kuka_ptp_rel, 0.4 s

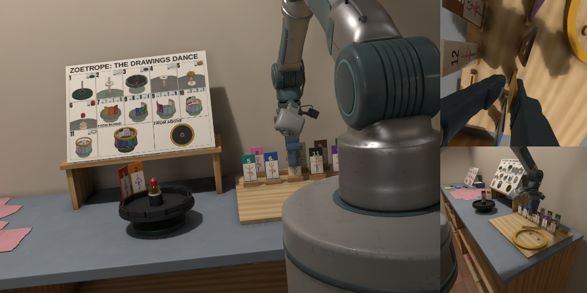R joints -6 56 78 0 46 -84, 684 72 812, -1 0 -100, -100 0 1, 15. Torso joints 179. Base. Camera -696 223 1213, 97 4 -23, 1 -99 -11

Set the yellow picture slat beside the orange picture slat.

PTP_REL {A1 0.02, A2 0.20, A3 -0.27, A4 -0.03, A5 0.15, A6 0.01}
GRIP(0.0)
